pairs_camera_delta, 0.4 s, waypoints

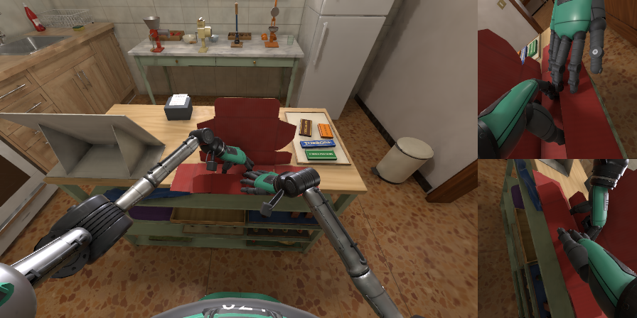R 85 138 621, 10 67 73, -66 -51 55, 31, tips 55 104 74, 27 143 97, -2 156 96, -19 147 94, -41 124 84. L -7 59 706, 1 67 74, -98 15 -13, 78, tips 15 2 125, 24 -92 126, 7 -91 125, -10 -41 65, -21 -39 58. Base. Head 2 45. Camera 1394, 0 -68 -73

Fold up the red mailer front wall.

R: position x=+1 y=+10 z=+10 rotation rx=-2.8 ry=+1.0 rz=-0.8 thumb thumb_x=+0 thumb_y=+0 thumb_z=+0 index index_x=+0 index_y=+0 index_z=+0 middle middle_x=-1 middle_y=-1 middle_z=+2 ring ring_x=+5 ring_y=-8 ring_z=+9 little little_x=+0 little_y=-1 little_z=+0 | L: position x=-3 y=+12 z=+11 rotation rx=-0.5 ry=-0.4 rz=+0.4 thumb thumb_x=+0 thumb_y=-2 thumb_z=+0 index index_x=+0 index_y=-2 index_z=+0 middle middle_x=-1 middle_y=-2 middle_z=+1 ring ring_x=+0 ring_y=+0 ring_z=+0 little little_x=+0 little_y=+0 little_z=+0 | base forward=+0 left=+0 turn_left=+0.0 | head pan=-0.2 tilt=+0.0
